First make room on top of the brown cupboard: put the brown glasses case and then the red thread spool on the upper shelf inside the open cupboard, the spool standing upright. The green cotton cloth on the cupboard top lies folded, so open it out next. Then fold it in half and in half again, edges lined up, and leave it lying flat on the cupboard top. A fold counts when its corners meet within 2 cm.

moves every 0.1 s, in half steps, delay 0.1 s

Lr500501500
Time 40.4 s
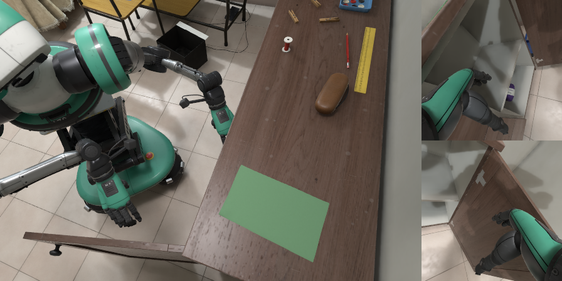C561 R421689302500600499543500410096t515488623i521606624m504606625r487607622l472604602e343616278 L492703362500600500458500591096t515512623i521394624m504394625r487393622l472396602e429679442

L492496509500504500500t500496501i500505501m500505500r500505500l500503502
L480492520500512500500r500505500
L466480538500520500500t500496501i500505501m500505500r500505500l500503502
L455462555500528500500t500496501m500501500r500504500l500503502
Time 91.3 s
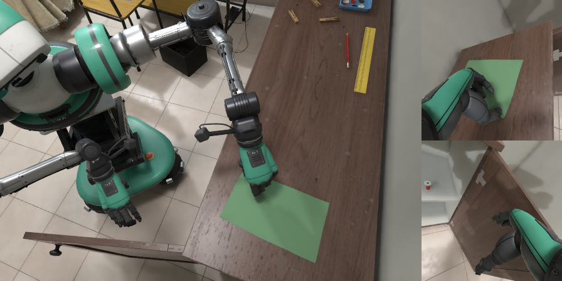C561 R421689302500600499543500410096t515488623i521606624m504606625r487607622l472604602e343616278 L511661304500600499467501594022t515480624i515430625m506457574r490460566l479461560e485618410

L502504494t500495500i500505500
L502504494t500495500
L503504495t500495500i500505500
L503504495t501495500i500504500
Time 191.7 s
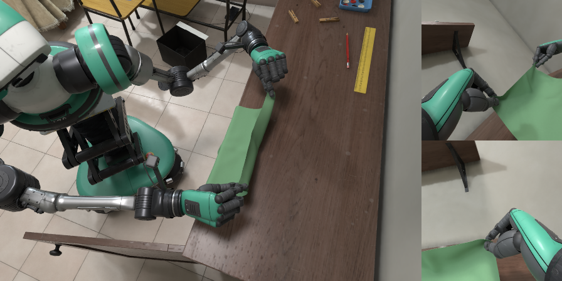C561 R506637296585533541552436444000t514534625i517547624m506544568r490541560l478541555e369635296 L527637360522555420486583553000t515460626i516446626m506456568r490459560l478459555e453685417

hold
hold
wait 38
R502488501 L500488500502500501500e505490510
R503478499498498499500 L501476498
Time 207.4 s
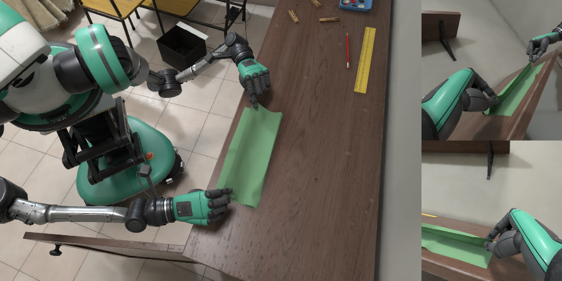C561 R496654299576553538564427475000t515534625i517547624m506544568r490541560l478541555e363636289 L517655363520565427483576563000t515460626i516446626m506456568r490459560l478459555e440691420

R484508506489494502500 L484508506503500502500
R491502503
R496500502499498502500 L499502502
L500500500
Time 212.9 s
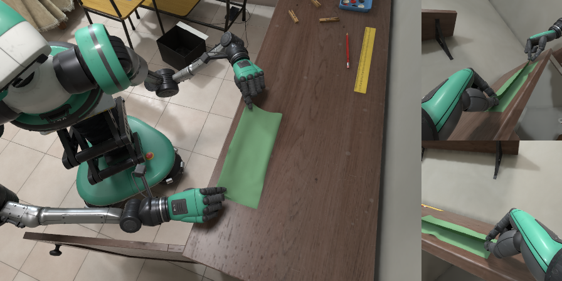C561 R493656300573557536566427482000t515534625i517547624m506544568r490541560l478541555e360634287 L514657365519567428482574564000t515460626i516446626m506456568r490459560l478459555e437692421

R492508502 L492510502
R493506503 L496506502
hold
R500500500
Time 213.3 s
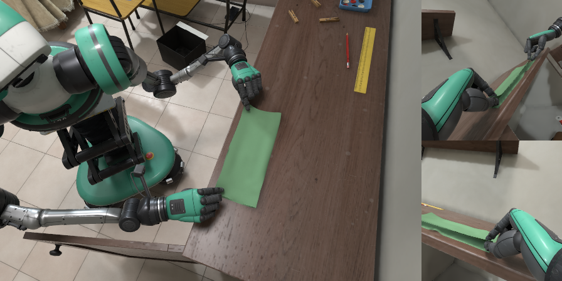C561 R491658301574557536566427482000t515534625i517547624m506544568r490541560l478541555e358637286 L513659365519567428483574565000t515460626i516446626m506456568r490459560l478459555e434692421

hold
Lt500490497
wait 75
R500498500t501507499i501497499m500500501r500500501 L499498502t500491497i501508497
Rt500503499i499503500m500499503r500500502l501499502 L499496502t500497499i501502499m500500503r500500502l501500501
R499496502t500499500i498512502m500499505r500501503l501498503 Lt500506499i500495499m500500505r500499503l500500502
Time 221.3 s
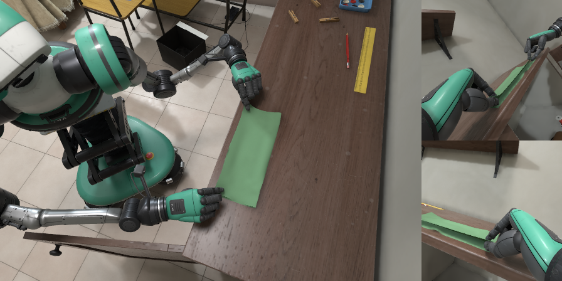C561 R492658301574557536566427482000t515534625i518548625m506544568r490541561l478541555e358637286 L513659365519567428483574565000t515460626i516445626m506456568r490459560l478459555e434692421

R499494502t500497499i497514501m500500505r500501503l500499504 L500496500t500509499i499492499m500500506r500499503
R500494500i498516501r500500502l500499502 L500494500t500510498i499492499r500500502l500500502
R497494501i499509499r500500502l500500502 L498494503t500505499i499495500r500500502
R484498502502500501500i500503499r500499501 L490496515
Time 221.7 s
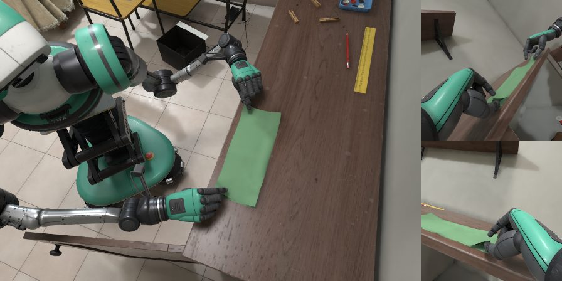C561 R491657301574557536566427482007t515532624i515563626m506544574r490541564l478539559e358636285 L513658366519567428483574565006t515468624i516438625m506456575r490458564l478460558e435692421

R472500503503500502500r500499501 L483496527503500499500t500504500i500497500r500501501l500501501
R462498504502500504500i500499500r500499501 L477484528509504501500t500509500i500491500
R457498504502500504500 L478470519514508504500t500514500i500486500r500501501
R462500504504500505500 L486456500521512504500t500516500i500483500l501500501
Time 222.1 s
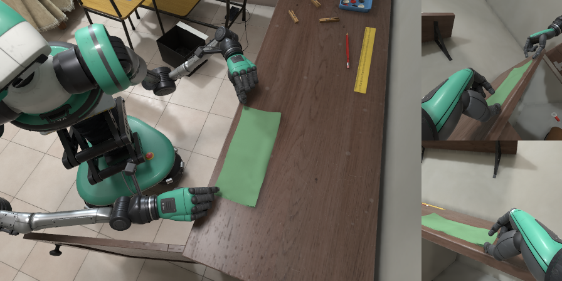C561 R485657301573558537567429480007t515531624i515562625m506544574r490540566l478539560e352639282 L509656370518570431483571568015t515475624i516432625m506456575r490459565l478460559e434691424

R472500503 L493448481527516506500t500517500i500483500
R483498504 L496456462528518504500t500518500i500483500l501500501
L497472448528518501500t500516501i500483500
L497490438529520500500t500513501i500488500
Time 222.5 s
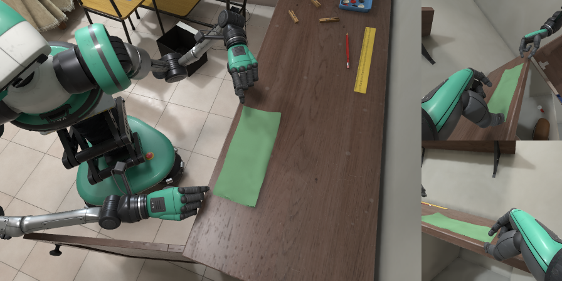C561 R480657302572559537568430479007t515531624i515562625m506544574r490540566l478539560e346642279 L507647366508583445491556582048t515496624i515409625m506456575r490460566l479461560e447681431

L496502429527520498500t500511499i500492499
L496508424525520497500t500506499i500496499e558440502
L496508421525520497500
L495508423525522497500
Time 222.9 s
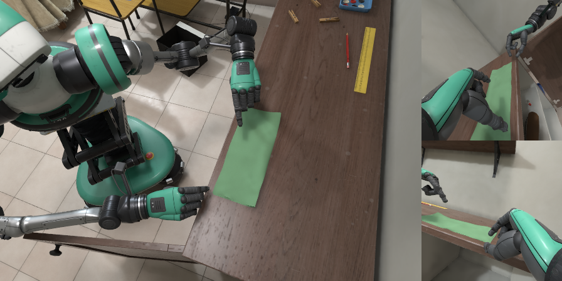C561 R480657302572559537568430479007t515531624i515562625m506544574r490540566l478539560e346641279 L506648351502593463505537593067t515509624i515398625m506456575r490460566l479461560e460669433

L496508421525522497500
L496508421527520496500
L495508423525520495500
L494508427524520496500
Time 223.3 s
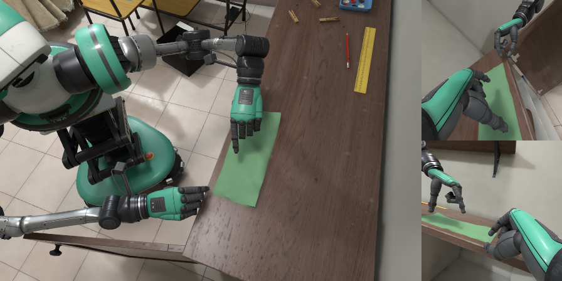C561 R480657302572559537568430479007t515531624i515562625m506544574r490540566l478539560e346641279 L505651333499599486523514596067t515510624i515398624m506456575r490460566l479461560e477646426

L497508434521518497500
L497504448516514498500
L498502466508508498500
L499500483503504499500
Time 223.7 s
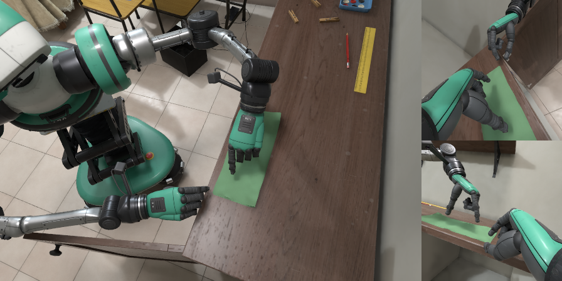C561 R480657302572559537568430479007t515531624i515562625m506544574r490540566l478539560e346641279 L504653323500600499532501595067t515510624i515398624m506456575r490460566l479461560e483630419

hold
hold
hold
hold
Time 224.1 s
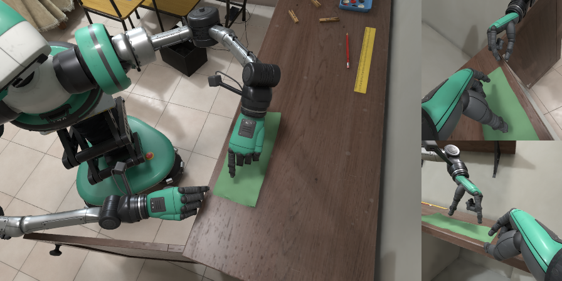C561 R480657302572559537568430479007t515531624i515562625m506544574r490540566l478539560e346641279 L504653321500600500533500594067t515510624i515398624m506456575r490460566l479461560e484627417

hold
R500502500
hold
L500500500
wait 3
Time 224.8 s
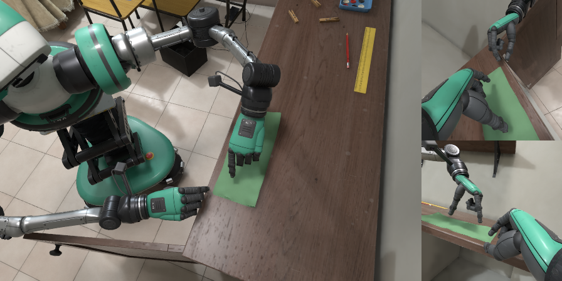C561 R480657302572559537568430479007t515531624i515562625m506544574r490540566l478539560e346641279 L504653321500600500533500594067t515510624i515398624m506456575r490460566l479461560e484627417

R501502513503498499500
R504512543506492499500
R507520581511486498500
R510522611514484497500e525538523
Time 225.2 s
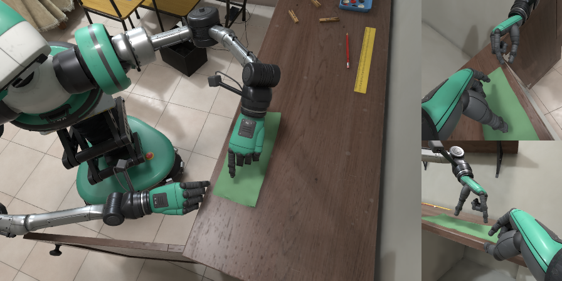C561 R480660311570557544569430480007t515531624i515562625m506544574r490540566l478539560e348645281 L504653321500600500533500594067t515510624i515398624m506456575r490460566l479461560e484627417

R507520623518484495500e528544530
R503512621518484495500e526544533
R501504603515486495500e521538530
R498500573512492496500e515524521
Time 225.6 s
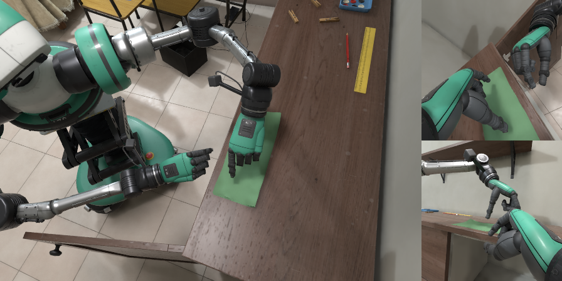C561 R481662337565548559569431480007t515531624i515562625m506544574r490540566l478539560e353654288 L504653321500600500533500594067t515510624i515398624m506456575r490460566l479461560e484627417

R498500537e506512509
R498500511502498501500e502502501
hold
hold
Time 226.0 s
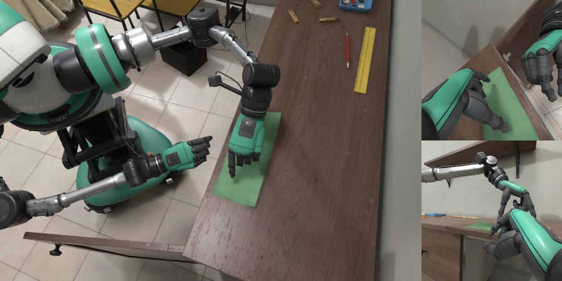C561 R481662341564546561569431479007t515531624i515562625m506544574r490540566l478539560e354655289 L504653321500600500533500594067t515510624i515398624m506456575r490460566l479461560e484627417

hold
Re502488497
R500498500e506464490
Re511442486
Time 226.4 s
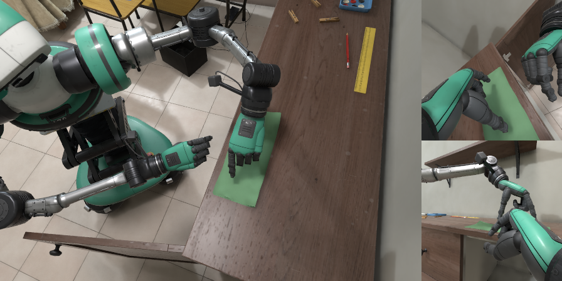C561 R481662341564546561569431479007t515531624i515562625m506544574r490540566l478539560e355652288 L504653321500600500533500594067t515510624i515398624m506456575r490460566l479461560e484627417

R500496500499500497500e515432488
Re519430493
Re520428499
R500498500e518428505
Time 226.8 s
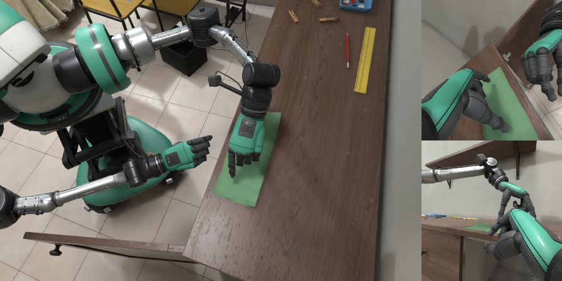C561 R481662341565545562569430479007t515531624i515562625m506544574r490540566l478539560e359637286 L504653321500600500533500594067t515510624i515398624m506456575r490460566l479461560e484627417

R500496500e518440509
Re510468506
hold
hold
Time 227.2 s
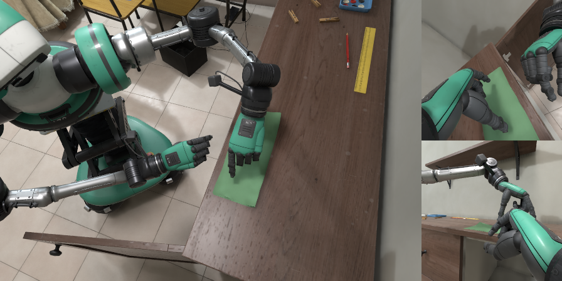C561 R481662341564545561569431479007t515531624i515562625m506544574r490540566l478539560e361629288 L504653321500600500533500594067t515510624i515398624m506456575r490460566l479461560e484627417

R500498500 L497510501
L497522501
L500528500
L500530500
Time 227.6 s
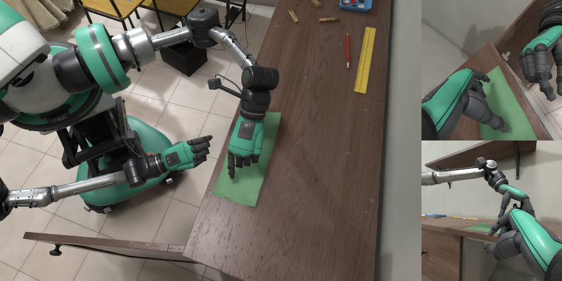C561 R481662341564546561569431479007t515531624i515562625m506544574r490540566l478539560e361629288 L504656321500600500533500594067t515510624i515398624m506456575r490460566l479461560e484628418

L499526502
L499518502
L500508500
L500502500
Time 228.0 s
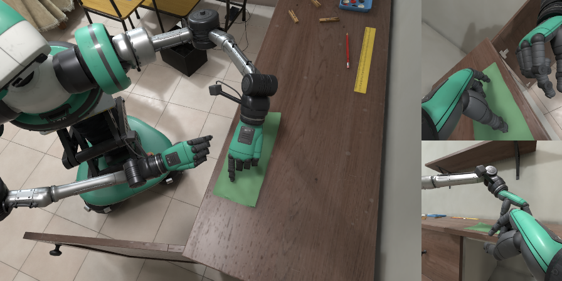C561 R481662341564546561569431479007t515531624i515562625m506544574r490540566l478539560e361629288 L504661321500600500534500594067t515510624i515398624m506456575r490460566l479461560e483630418

hold
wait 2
L488502492
L476504485
L469504478
